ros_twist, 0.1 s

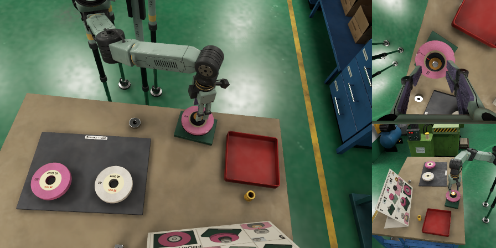R 579 530 151, -1 0 -100, 87 50 -1, 56. Camera 1104 543 951, -49 -5 -87, -22 97 7

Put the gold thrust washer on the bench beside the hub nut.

twist: {linear: {x: -0.001, y: 0.003, z: -0.030}, angular: {x: 0.00, y: 0.00, z: 0.00}}
gripper: {position: 0.056}
